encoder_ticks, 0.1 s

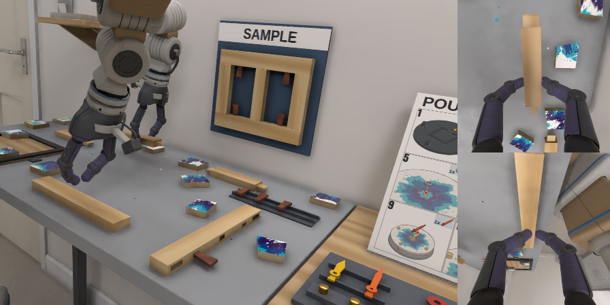R joints 90 -4 -106 93 -52 9 -26, 259 67 891, -24 35 -91, -83 -56 0, 4, tips 0 -11 146, 0 10 146. L joints 99 30 -122 78 -75 10 -7, 419 360 882, -11 17 -98, 82 58 1, 23, tips 0 19 145, 0 -21 146. Torso joints 527. Base. Camera 254 -550 1125, 39 88 -28, 92 -38 10
3070,2007,838,3111,1461,2150,1754,4,0,-11,146,0,10,146,3172,2388,663,2941,1191,2163,1966,23,0,19,145,0,-21,146,527,0,0,2048

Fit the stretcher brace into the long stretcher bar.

3069,2007,837,3110,1462,2150,1753,5,0,-11,146,0,10,147,3208,2377,665,2997,1192,2202,2177,8,0,-11,129,0,23,120,528,0,0,2048
